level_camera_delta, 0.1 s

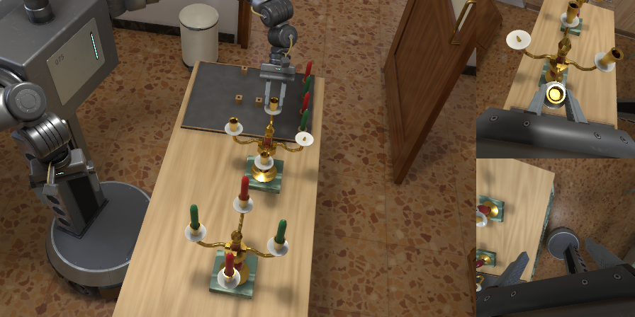R -363 960 629, 0 100 0, -94 0 -34, 110. L 158 1116 1099, -8 79 -60, -99 1 14, 35. Base. Camera 2200, 3 79 61, 100 -4 0

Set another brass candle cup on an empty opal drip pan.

R500500500500500500500 L500501499500500500509 B500500500
